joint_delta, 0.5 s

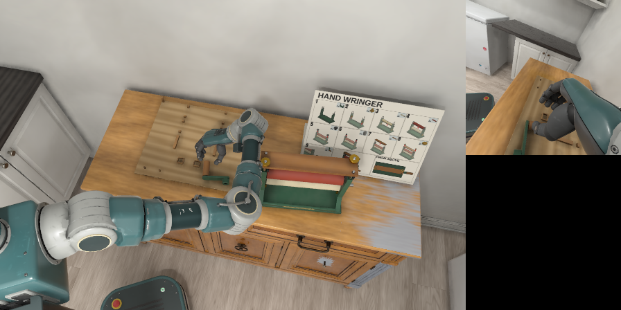R joints -11 62 10 70 113 -89 -79, 340 -459 152, -20 30 -94, 55 82 14, 38, tips 15 20 124, 21 73 125, 4 73 126, -12 73 122, -28 75 109. Torso joints 886. Base. Camera -258 -384 1256, 47 -12 -88, -29 -96 -2

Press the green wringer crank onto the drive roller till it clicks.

R787402295234368403265501t500500500i500500500m500500499r500500500l500500500 B500500500
